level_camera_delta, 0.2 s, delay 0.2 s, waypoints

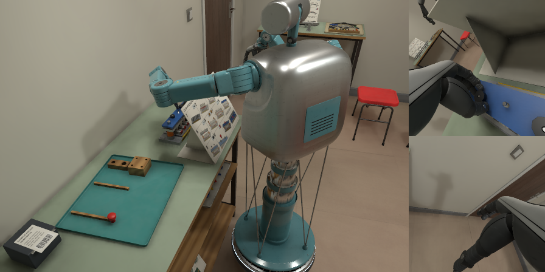R 247 656 1659, 0 100 0, -50 0 86, 96, tips 15 -12 123, 21 106 124, 4 106 125. L -147 778 1421, -1 100 -1, -81 -1 -59, 25, tips 15 -27 124, 24 -67 125, 6 -67 125. Base. Camera 898, -2 57 82, 100 3 0

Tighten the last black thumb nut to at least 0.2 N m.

R500500500500500499500 L500500500501416500502t500502500i500499500m501499500 B500500500
